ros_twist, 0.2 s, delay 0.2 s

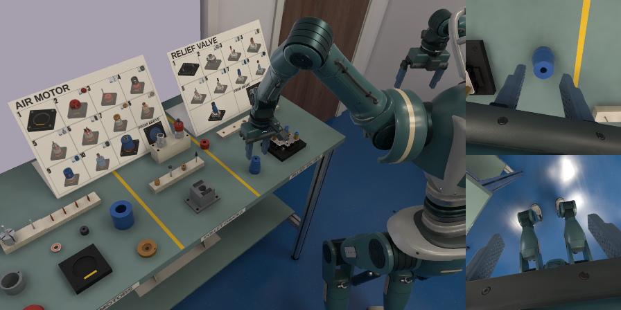R 351 -27 242, 0 0 -100, 0 -100 0, 110. L 232 494 81, 0 0 -100, -36 93 0, 46. Base. Camera -625 709 920, 71 -12 -70, -11 -99 5

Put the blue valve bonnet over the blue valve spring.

right_twist: {linear: {x: 0.000, y: 0.000, z: 0.000}, angular: {x: 0.00, y: 0.00, z: 0.00}}
right_gripper: {position: 0.110}
left_twist: {linear: {x: -0.004, y: 0.002, z: -0.041}, angular: {x: 0.00, y: 0.00, z: 0.00}}
left_gripper: {position: 0.038}
cmd_vel: {linear: {x: 0.000, y: 0.000}, angular: {z: 0.00}}
